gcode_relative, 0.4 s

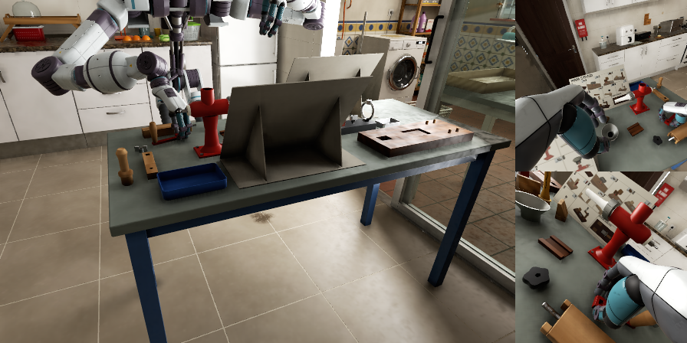R 663 -143 802, 0 0 -100, 96 27 0, 20, tips 22 37 152, 34 77 154, 9 78 154. L 574 230 1132, 0 -34 -94, -100 0 0, 30, tips 21 -33 153, 34 -83 155, 9 -83 155. Base. Camera 1776 -312 1230, -81 35 -47, 39 92 1

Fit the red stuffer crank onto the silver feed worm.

T1 G91 G1 X-1.0 Y0.0 Z20.8 A0.0 B0.0 C0.0 S4.9
T2 G91 G1 X0.0 Y0.0 Z0.0 A0.0 B0.0 C0.0 S30.2
